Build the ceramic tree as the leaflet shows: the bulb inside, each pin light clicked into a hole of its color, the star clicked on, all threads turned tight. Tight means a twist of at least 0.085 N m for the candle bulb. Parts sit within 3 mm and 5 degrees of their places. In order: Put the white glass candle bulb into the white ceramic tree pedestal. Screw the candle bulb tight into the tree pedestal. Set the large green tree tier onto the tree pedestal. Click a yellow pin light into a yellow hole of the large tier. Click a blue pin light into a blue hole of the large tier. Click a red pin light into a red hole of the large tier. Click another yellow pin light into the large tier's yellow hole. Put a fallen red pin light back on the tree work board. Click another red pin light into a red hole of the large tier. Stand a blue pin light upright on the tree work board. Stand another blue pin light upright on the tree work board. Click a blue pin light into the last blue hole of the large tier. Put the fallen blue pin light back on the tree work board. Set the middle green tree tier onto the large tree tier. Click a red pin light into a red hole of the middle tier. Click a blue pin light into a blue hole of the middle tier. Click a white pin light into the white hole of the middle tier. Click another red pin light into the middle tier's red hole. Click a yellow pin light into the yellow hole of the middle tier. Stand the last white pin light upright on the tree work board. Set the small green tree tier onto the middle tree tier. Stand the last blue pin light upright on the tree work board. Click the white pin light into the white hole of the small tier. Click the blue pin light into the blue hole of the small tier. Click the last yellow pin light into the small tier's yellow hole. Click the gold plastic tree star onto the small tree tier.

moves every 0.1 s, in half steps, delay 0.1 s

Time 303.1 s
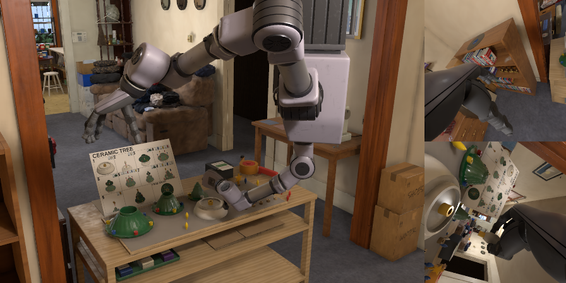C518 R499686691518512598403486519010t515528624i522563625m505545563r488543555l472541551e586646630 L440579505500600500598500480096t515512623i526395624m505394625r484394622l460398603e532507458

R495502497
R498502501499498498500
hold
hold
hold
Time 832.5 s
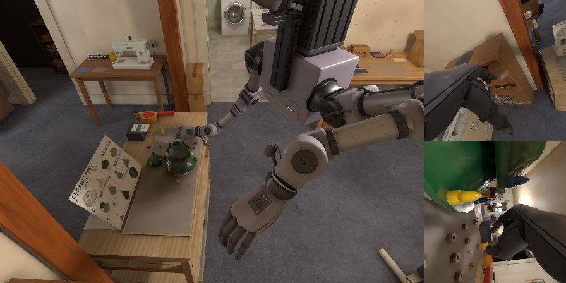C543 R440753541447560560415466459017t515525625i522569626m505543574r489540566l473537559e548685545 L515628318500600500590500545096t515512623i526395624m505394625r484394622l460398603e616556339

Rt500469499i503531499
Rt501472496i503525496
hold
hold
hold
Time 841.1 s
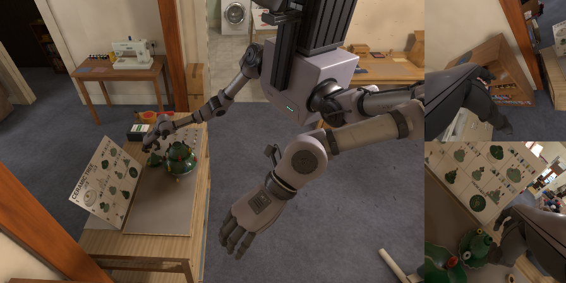C543 R400753508500600500402500480015t515526609i523567609m505543574r489540566l473537560e501681517 L515628318500600500590500545096t515512623i526395624m505394625r484394622l460398603e616556339

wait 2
R500490500
R499484498
R498498499
R500518500
R501518498
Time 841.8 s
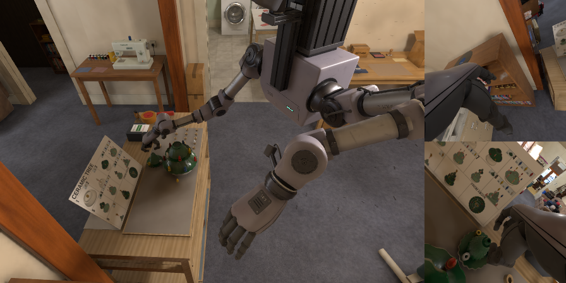C543 R400752508500600500402500480016t515525609i523568610m505543574r489540566l473537560e502681517 L515628318500600500590500545096t515512623i526395624m505394625r484394622l460398603e616556339

hold
R500502500
hold
hold
hold
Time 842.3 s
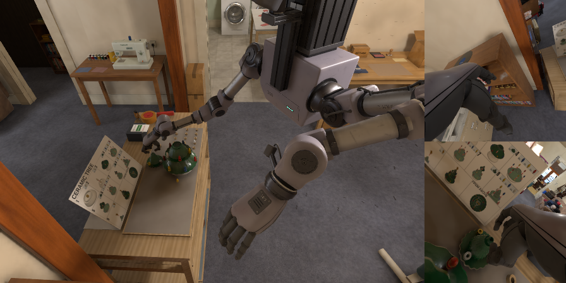C543 R400754508500600500402500480016t515525609i523568610m505543574r489540566l473537560e501681516 L515628318500600500590500545096t515512623i526395624m505394625r484394622l460398603e616556339

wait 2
R500508500
R500516500
R498520499
R498518501
R498514499
R502512501
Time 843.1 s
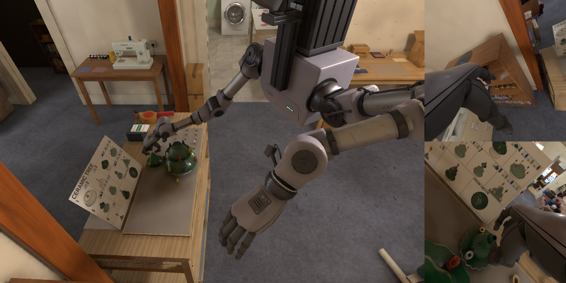C543 R400758508500600500402500480016t515525609i523568610m505543574r489540566l473537560e498679513 L515628318500600500590500545096t515512623i526395624m505394625r484394622l460398603e616556339

R502508501
hold
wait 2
Rt500502500i500498500
Rt500506500i499495500
Rt500505500
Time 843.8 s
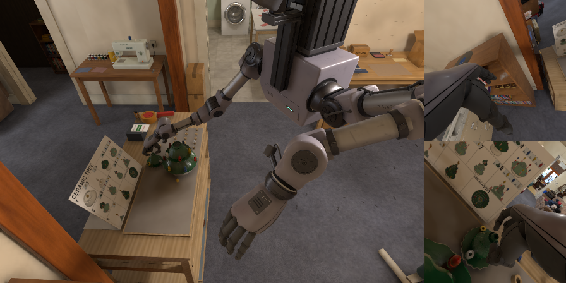C543 R400760508500600500402500480015t515525609i523568609m505543574r489540566l473537560e498679513 L515628318500600500590500545096t515512623i526395624m505394625r484394622l460398603e616556339

Ri499495500
Ri499495500
Rt500501500i499495500
Rt500502500i500495500
Rt500503500i500500499
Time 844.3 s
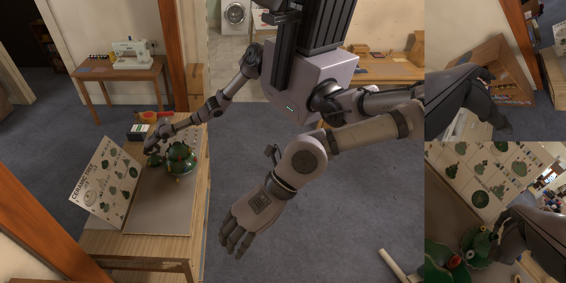C543 R400760508500600500402500480006t515531609i522560610m505543574r489540566l473537560e498679513 L515628318500600500590500545096t515512623i526395624m505394625r484394622l460398603e616556339

Rt500504500i500501500
Rt501502498i500497498
Rt501505497i499491497m500500497r500501498l500500498
Rt501509495i499487494r500500497
Rt501510495m500500497l500500497
Rt501512495i499488493m500500497r500500497
